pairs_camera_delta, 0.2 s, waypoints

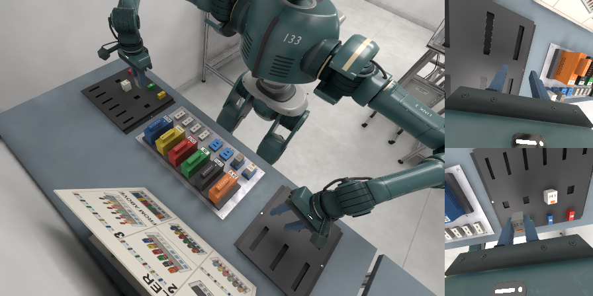R -289 -237 800, -12 53 84, -74 -61 28, 21. L 161 194 620, -52 44 73, -66 -75 -1, 46. Base. Camera 668, 11 -53 -84

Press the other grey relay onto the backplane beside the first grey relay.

R: position x=+42 y=+29 z=-11 rotation rx=-0.1 ry=+0.2 rz=-0.2 grip=-21 | L: position x=+0 y=+0 z=+0 | base forward=+0 left=+0 turn_left=+0.0
